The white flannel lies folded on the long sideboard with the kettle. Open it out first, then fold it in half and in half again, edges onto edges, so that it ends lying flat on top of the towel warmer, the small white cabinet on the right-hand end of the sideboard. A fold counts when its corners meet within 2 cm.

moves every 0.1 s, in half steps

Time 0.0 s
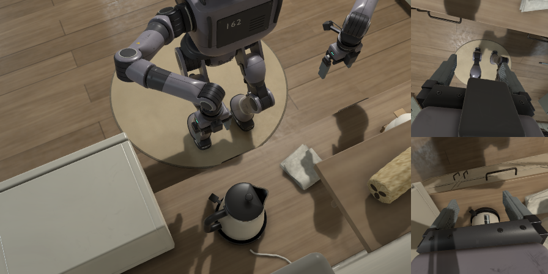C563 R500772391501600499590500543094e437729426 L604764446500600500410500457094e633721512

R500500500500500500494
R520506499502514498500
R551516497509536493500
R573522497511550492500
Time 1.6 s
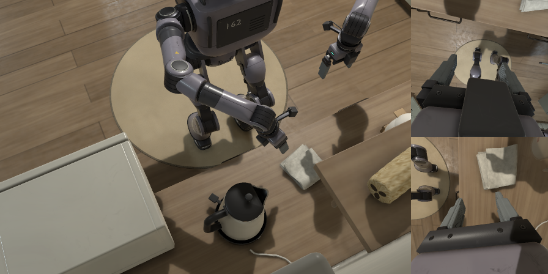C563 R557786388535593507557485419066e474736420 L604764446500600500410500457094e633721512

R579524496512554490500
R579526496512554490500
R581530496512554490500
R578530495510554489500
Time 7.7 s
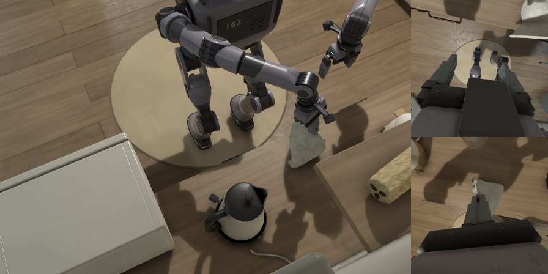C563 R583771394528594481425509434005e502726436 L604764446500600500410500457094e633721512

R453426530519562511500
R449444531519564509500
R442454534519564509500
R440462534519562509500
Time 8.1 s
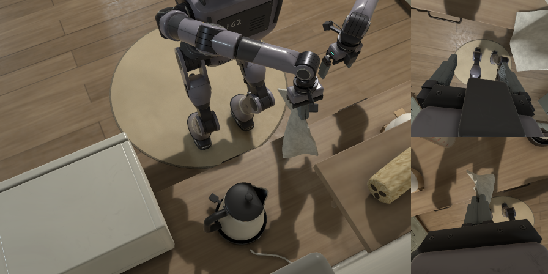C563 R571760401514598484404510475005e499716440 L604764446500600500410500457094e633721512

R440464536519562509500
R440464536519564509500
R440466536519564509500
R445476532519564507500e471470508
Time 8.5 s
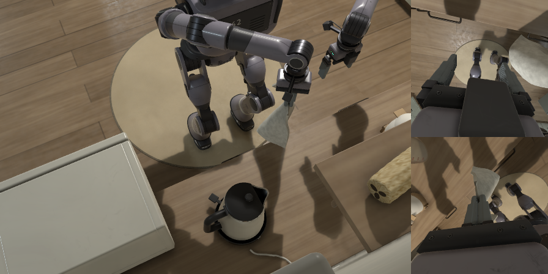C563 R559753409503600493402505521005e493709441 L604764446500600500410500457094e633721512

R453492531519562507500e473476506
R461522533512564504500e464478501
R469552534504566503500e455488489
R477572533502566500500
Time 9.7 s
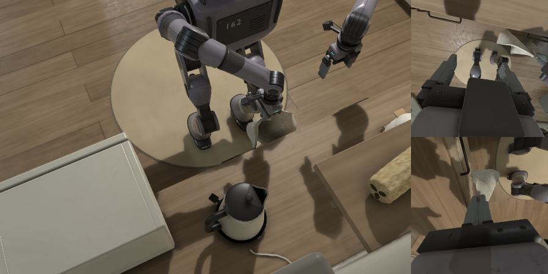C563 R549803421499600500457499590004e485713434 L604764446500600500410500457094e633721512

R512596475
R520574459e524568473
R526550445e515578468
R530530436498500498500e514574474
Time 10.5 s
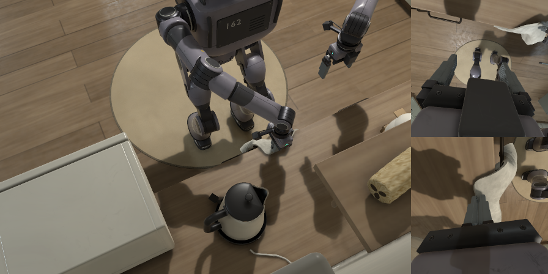C563 R560819396503600495457506590005e495741426 L604764446500600500410500457094e633721512

R540506419483500491500
R543506415473500488500
R543506411462500482500e521532509
R544504407451500477500e506526499
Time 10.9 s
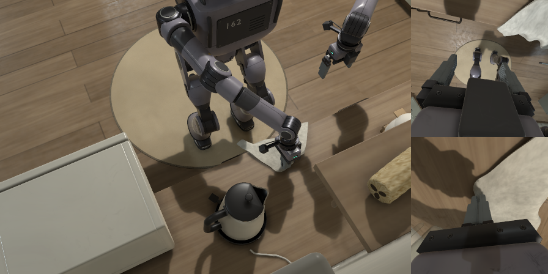C563 R569820379512596475459528587005e502749429 L604764446500600500410500457094e633721512

R546502406445500474500e502526498
R544496409445500474500e504526501
R543488415445500474500e506530503 Le500502500
R540470423447498474500e505526505
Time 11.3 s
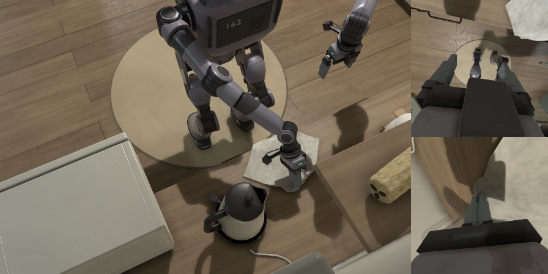C563 R577818360527576441467565569004e503755429 L604764446500600500410500457094e633721512

R536458435451498477500e507522505
R524466461470498483500
R514486488489498492500
R505494497
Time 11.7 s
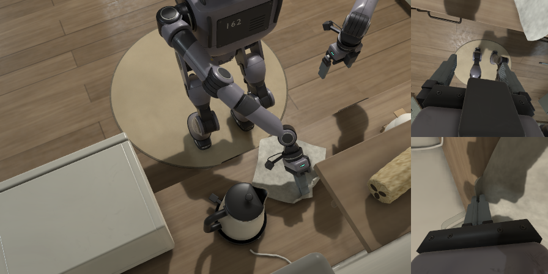C563 R581813353534562429473578556004e504758430 L604764446500600500410500457094e633721512

R502498500498500500500
hold
hold
hold
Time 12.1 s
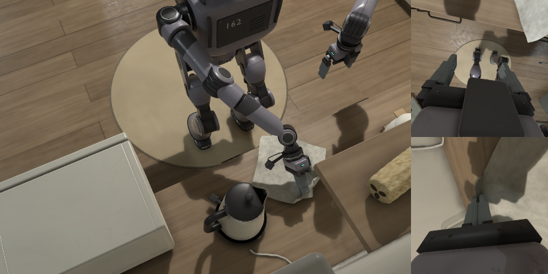C563 R581813353534562429473579556004e505758430 L604764446500600500410500457094e633721512

R500500500
hold
R501500496498498498500
R511500483496486485500
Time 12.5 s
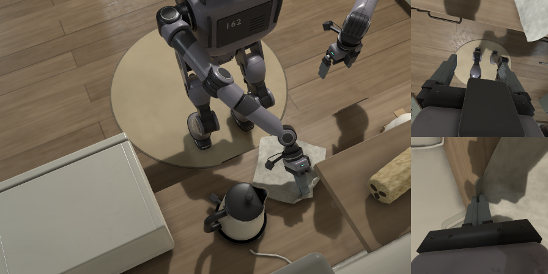C563 R581813353536561429474579555004e504758430 L604764446500600500410500457094e633721512

R518502472492472475500e470536481
R519506470490468472500e472552486
R513512478492472475520
R505510493494484483500
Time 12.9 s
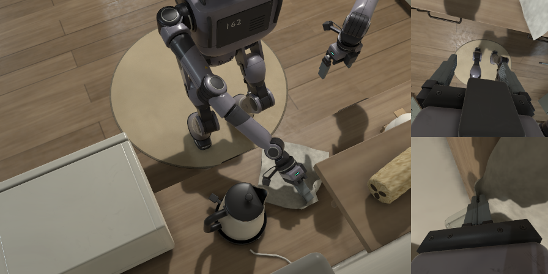C563 R584814348560548436479587545004e499766428 L604764446500600500410500457094e633721512

R497504508497494493538
R491484519
R486464524500500500540e444472470
R486442528500500500527e438474471
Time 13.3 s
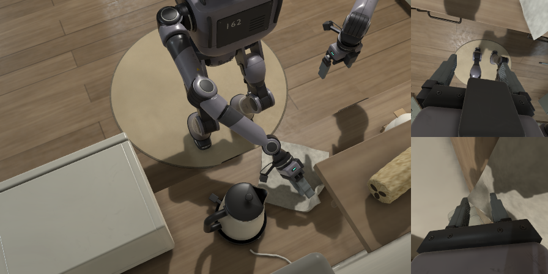C563 R582810352561547436479587545052e491763424 L604764446500600500410500457094e633721512

R481434534504502499527e437484473
R466440539523512497500e434482478
R447452545545524495512e440474481
R440464550557528494500
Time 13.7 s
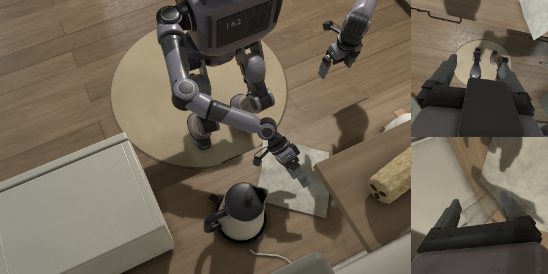C563 R574797360555558440488576564083e478759419 L604764446500600500410500457094e633721512

R438476552561528495500
R436488551561530495500
R438498552561530495500
R438504552562530493500
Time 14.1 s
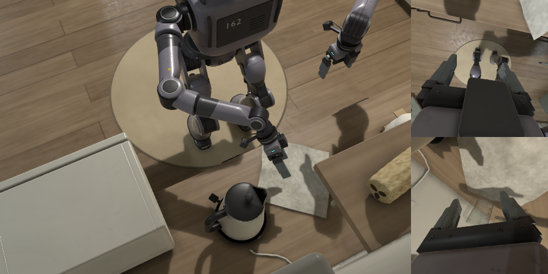C563 R561795371548578459508543590083e467755417 L604764446500600500410500457094e633721512

R442506550560528493500
R453508542549522495500e471548502
R467508532537516497500e495590507
R472512524529512498500e512604514
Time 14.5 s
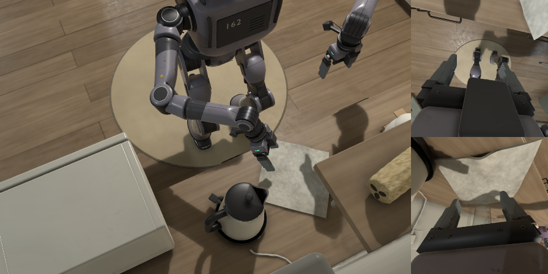C563 R552796378547586478523512596083e461764418 L604764446500600500410500457094e633722512

R475508521527512498500e523594520
R477508517522512499500e525574520
R488508510514506500500e516540513
hold
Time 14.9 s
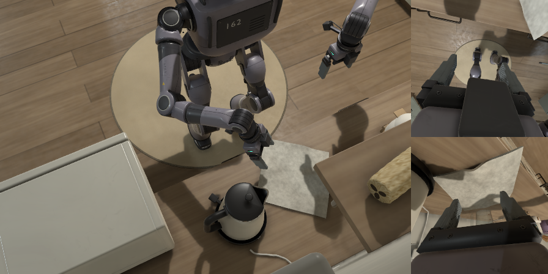C563 R548797381547587486529500596083e465779421 L604764446500600500410500457094e633721512

hold
hold
R500500500
R500504500
R507530497
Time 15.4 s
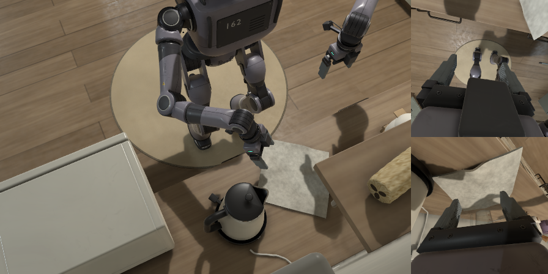C563 R548797381547587486529500596083e465779421 L604764446500600500410500457094e633721512

R513562492500498500500
R516578488500496500500
R516580488500494500500
R513566494
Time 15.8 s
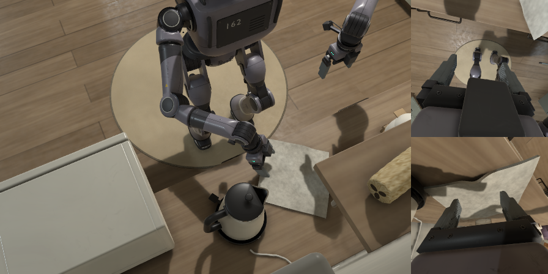C563 R551813379547588488526499597083e467784423 L604764446500600500410500457094e633721512

R507552497
R502540498
R500534500500500500494
R500520500
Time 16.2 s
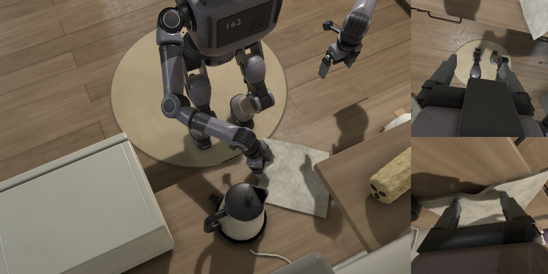C563 R552821379547587488526500597083e467787425 L604764446500600500410500457094e633721512

R500508500
hold
R500508500500500500494
hold
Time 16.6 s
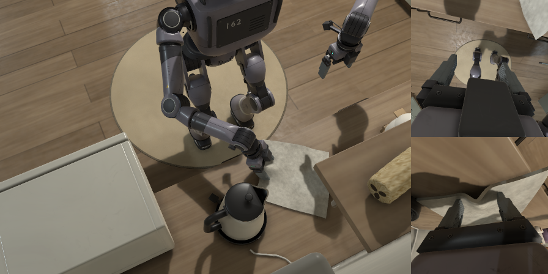C563 R552821379547587487526500597072e467788425 L604764446500600500410500457094e633721512

R498508500500500502494
hold
R498508500502500502494
hold
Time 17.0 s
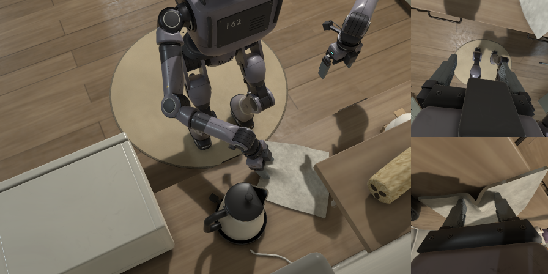C563 R552821379547587488526500597060e467787425 L604764446500600500410500457094e633721512

R498508500500500500494
hold
R498508500500500502494
hold
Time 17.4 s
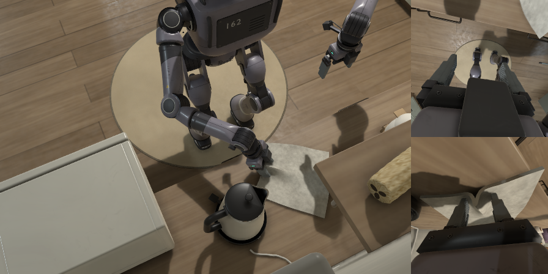C563 R552821379547587487526500597049e467788425 L604764446500600500410500457094e633721512

R500508500502500502494
hold
R500508500500500500494
hold
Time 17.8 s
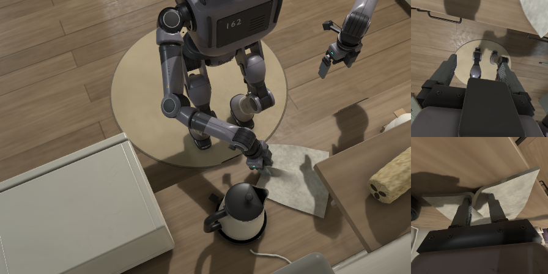C563 R552821378547587487526500597037e467788425 L604764446500600500410500457094e633721512

R498508502500500500496
hold
R498508500502500502494
hold
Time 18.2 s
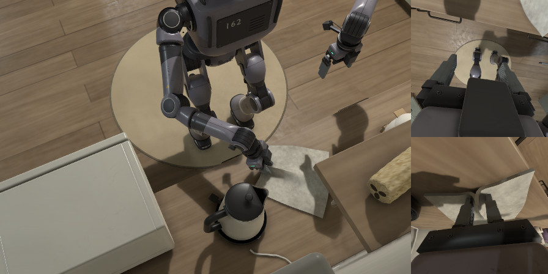C563 R552821379547587487526500597028e467788425 L604764446500600500410500457094e633721512

R498508500502500502494
hold
R498508502500500502496
hold
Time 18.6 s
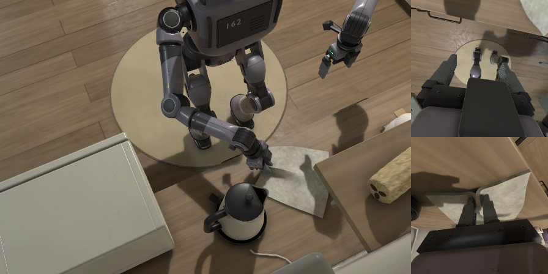C563 R552821379547587487526500597019e467788425 L604764446500600500410500457094e633721512

R498508500502500500494
hold
R498508500500502502495
R500508500500502502500
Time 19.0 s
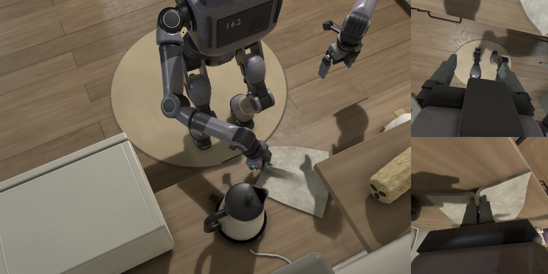C563 R552821378547587487526500597009e467788425 L604764446500600500410500457094e633721512

R500508502502500502497
hold
hold
R500508502500500500500
hold
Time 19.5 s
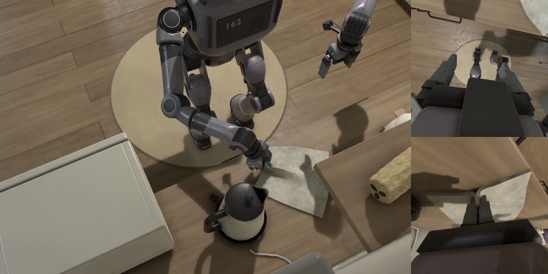C563 R552821378547587487526500597008e467788425 L604764446500600500410500457094e633721512

hold
R496482501506500517500
R492454503511500534500
R492432503510500540500
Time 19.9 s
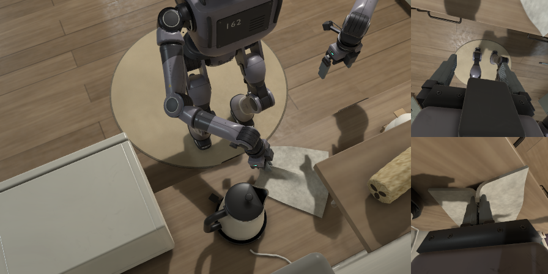C563 R551817379537592490526500597008e472782423 L604764446500600500410500457094e633721512

R485426504510500542500
R475418504512500544500
R467410507513500548500
R458406512513500548500
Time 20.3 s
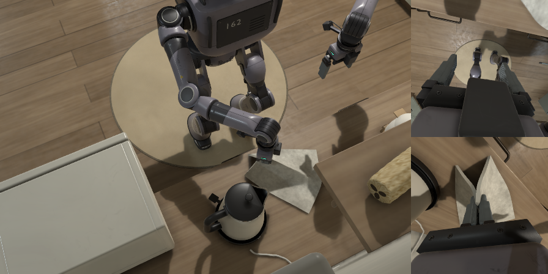C563 R546800380506600499526500597008e486764422 L604764446500600500410500457094e633721512

R456406514511500546500
R461418517509496538500e547414523
R473436520504490529500e522422517
R475444521503488523500e508426513
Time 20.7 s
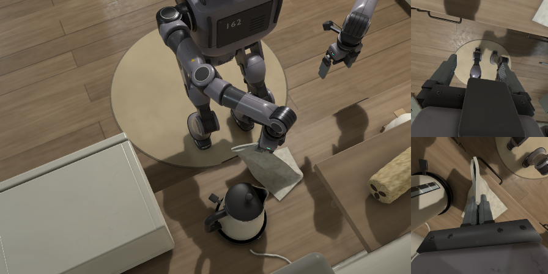C563 R539783383479598504522501598008e496746426 L604764446500600500410500457094e633722512

R476438527503482521500e496422514
R474428541503470523500e480414515
R470420554502458525500e471402520
R469422560502454525500e470404528
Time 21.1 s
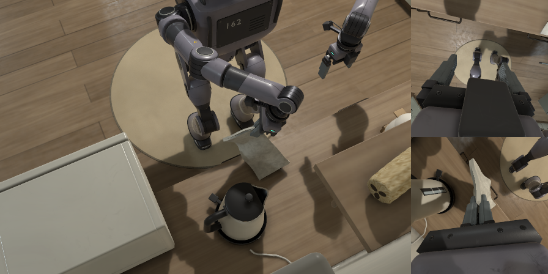C563 R533769392463593499501502600008e493728429 L604764446500600500410500457094e633721512

R475428557501448520500e470408536
R485450546502440512500e466418537
R493470535503436505500e459436528
R498480528504436501500
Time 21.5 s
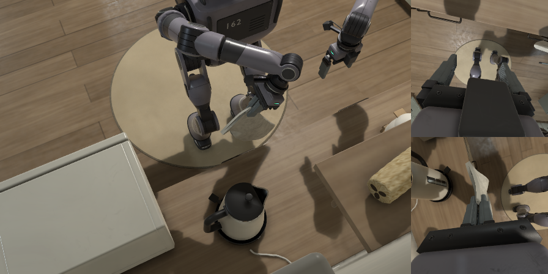C563 R530757402457589482461500592007e485710436 L604764446500600500410500457094e633721512

R502486527502434498497
R504488527502434498500
R504490525502434498500
R505492523502434498500
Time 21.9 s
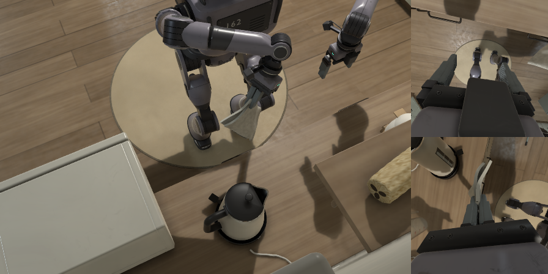C563 R530754407471589465423499563007e475705437 L604764446500600500410500457094e633721512

R507494521503434496500
R507496519503434496500
R510498518502434498500
R510500516500434500500
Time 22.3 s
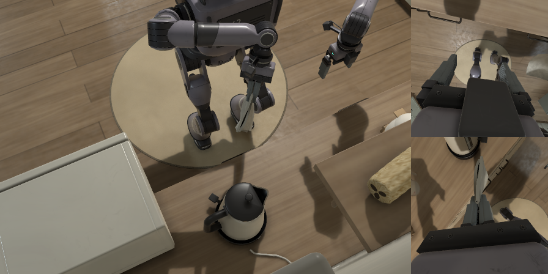C563 R532754411491590457402500520007e464705436 L604764446500600500410500457094e633721512

R512502514500434500500
R510504514500434498500
R512506512498434498500
R513506510498434498500
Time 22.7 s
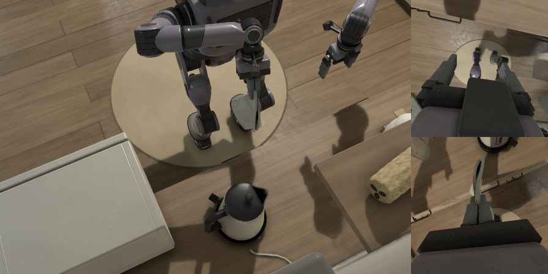C563 R534754414513589457404501472007e455710432 L604764446500600500410500457094e633721512

R515508510498434500500
R515510508500434500500
R515512508500434498500
R515514508500432498500
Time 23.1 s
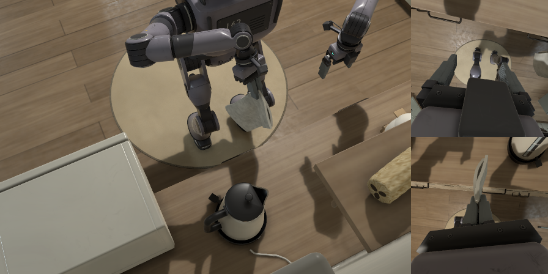C563 R537756416532589467427501431007e448717429 L604764446500600500410500457094e633721512

R515518508498432498500
R517520509498434498500
R517526509500434498500
R517532507500434498500
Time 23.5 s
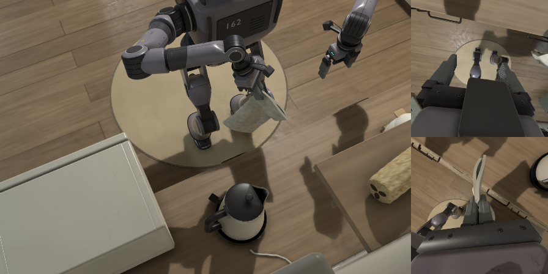C563 R541760418545588485468501405007e445726425 L604764446500600500410500457094e633721512

R517538507501432496500
R519540507501432496500e511542483
R517544507501432496500e518540485
R518550505499432496500
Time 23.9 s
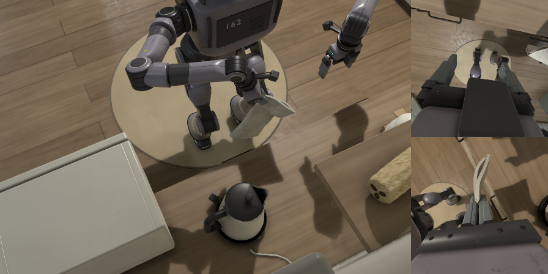C563 R544769419548587509516501401007e447735421 L604764446500600500410500457094e633721512

R514562504499444496500
R510582503500464498500
R506596501500484500500
R502606500
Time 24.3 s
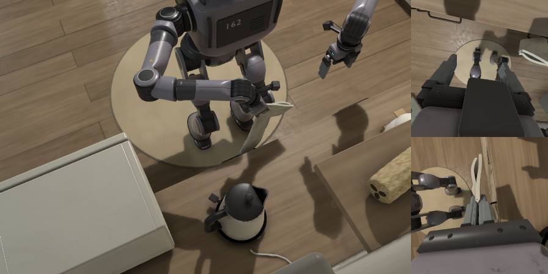C563 R547785419545586522543501410007e451745419 L604764446500600500410500457094e633722512

R502608498
R500606498e498544498
R504598488502500500500e510536497
R512584473506500503500e525540498
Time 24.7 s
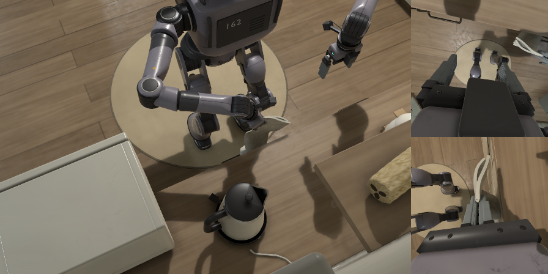C563 R547807418545586522543501410007e451755418 L604764446500600500410500457094e633721512

R521562457509500505500e545538497
R526540445513500506500e561526497
R529524440513500506500e567520500
R532514434
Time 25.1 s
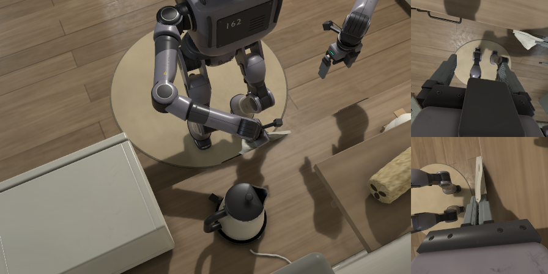C563 R552817408541586530543511410007e463761417 L604764446500600500410500457094e633721512

R534510432502500498500
R535506424495502493500
R540508405485506490497
R538516405483504491495
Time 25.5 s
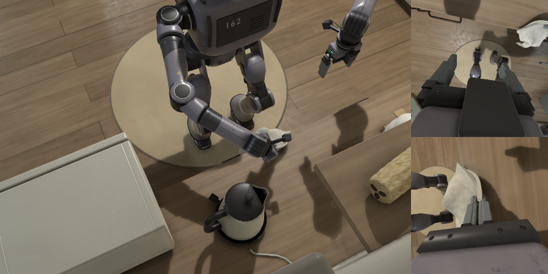C563 R559818394543585531543510411005e477764419 L604764446500600500410500457094e633721512

R537510425481502489497
R535504426468502483500
R536504422457502477497
R536502420451502475500
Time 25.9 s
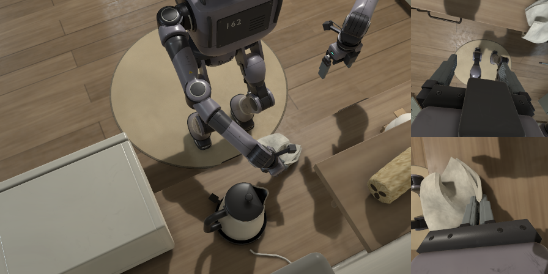C563 R566819378553584515543488411005e488765422 L604764446500600500410500457094e633721512

R533502430457500477497
R518502458474500486500
R506502485
R501502496496502499504
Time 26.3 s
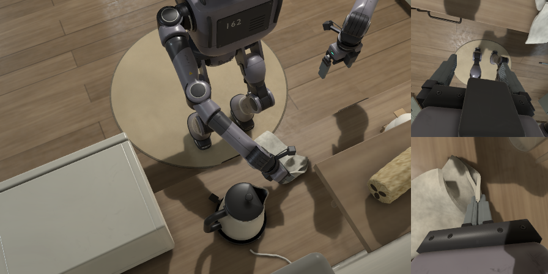C563 R571819369561579499541467415005e488766423 L604764446500600500410500457094e633721512

R500502498498500500504
hold
hold
hold
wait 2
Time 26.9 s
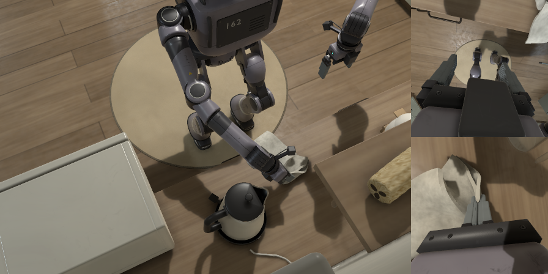C563 R571819369562579498541466415005e488767423 L604764446500600500410500457094e633721512

R503498496500500500528
R503490496500500500540
R500468500
R497444504498502500540
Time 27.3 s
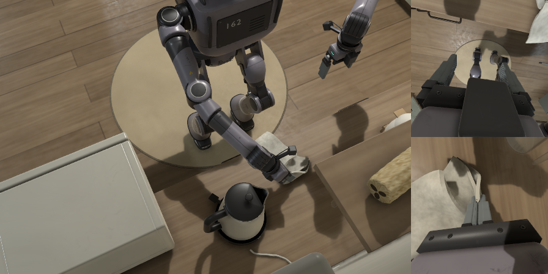C563 R571816369561579498541466415005e488765422 L604764446500600500410500457094e633721512

R495432507498502500540
R502434512503502496533
R543458523511512479500
R586480533518526460508
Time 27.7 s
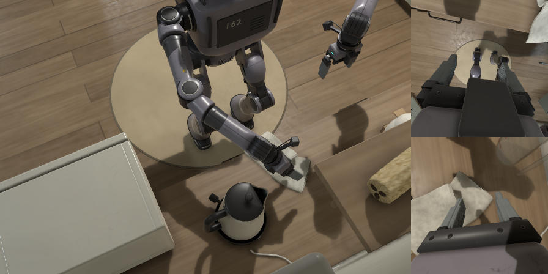C563 R574803372566575497535466413065e482760420 L604764446500600500410500457094e633721512

R604492537523532451500
R596488534523532451500
R560492521515520468500
R525498510e505524507
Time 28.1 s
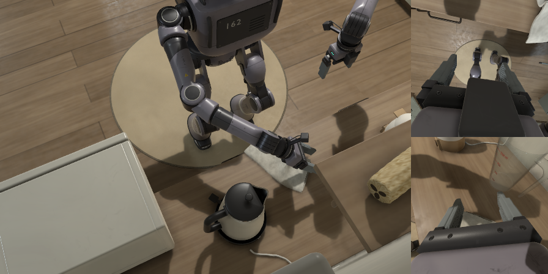C563 R592802378584553492507473404073e484768422 L604764446500600500410500457094e633721512

Re501522506
R500500500e503524507
R513496506505506491503e503528508
R538486516518518472500e506536511
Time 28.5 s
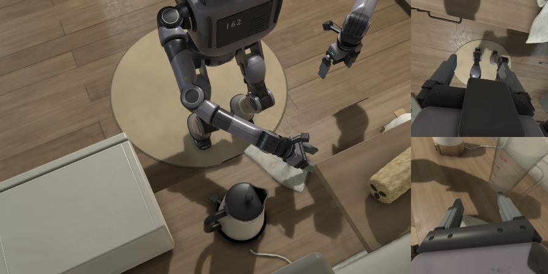C563 R593801379586550491504475403073e485773423 L604764446500600500410500457094e633721512

R555476524528526458500
R555472526533528452500
R541470522529526456500
R523476520517520464500
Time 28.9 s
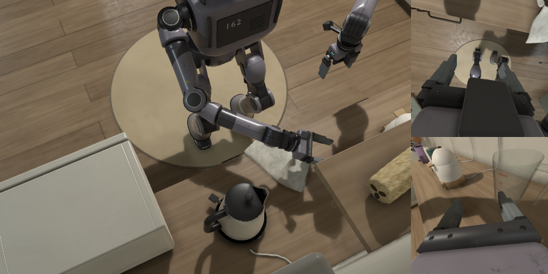C563 R603796383595524481481498402076e486781426 L604764446500600500410500457094e633721512

R510480514508516471500
R506480517506514473500e487486490
R503476521504516470500e485450478
R483476520501522464500e483460479
